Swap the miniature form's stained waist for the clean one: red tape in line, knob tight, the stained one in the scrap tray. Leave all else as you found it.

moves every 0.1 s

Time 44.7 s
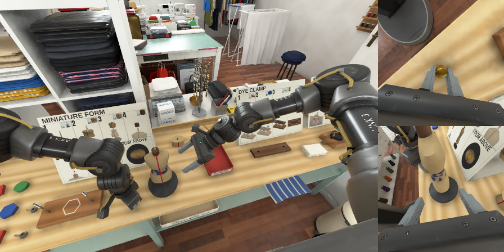C544 R491629330426564482477500597080e596551333 L442661302500600500420500560024e391558301

hold
hold
L500500499500500500521
hold
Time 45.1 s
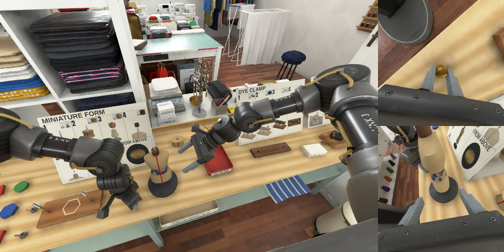C544 R491629330426564482477500597080e596551333 L442661302500600500420500560024e391558301

hold
hold
hold
hold
L500493500
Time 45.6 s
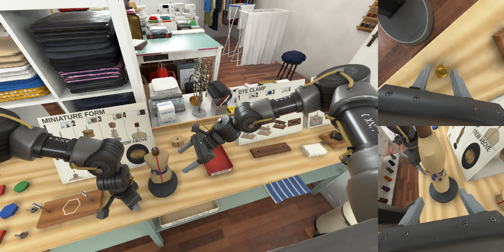C544 R491629330426564482477500597080e596551333 L442661302500600500420500560045e391559301

L500482501
L500468501
L500456501
L501447501500502500500
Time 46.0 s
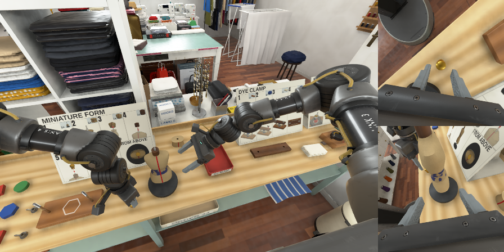C544 R491629330426564482477500597080e596551332 L442650302500600500420500560045e390550300

L503444500500504500500e500452494
L506445502499509500540e503451493
L509445505499514500500e506452492
L511446508499519500500e508456491
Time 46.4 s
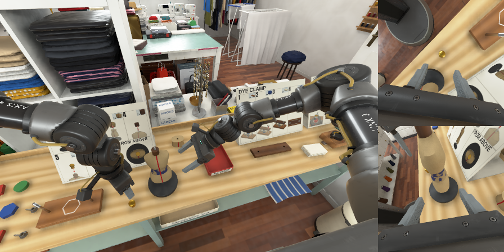C544 R491628330426564482477500597080e596550333 L444628303500600500427500568065e390531298

L512447509500523500500e509458490
L513448511500525500500e511460489
L515447513500525500500e513460488
L519451517500523500500
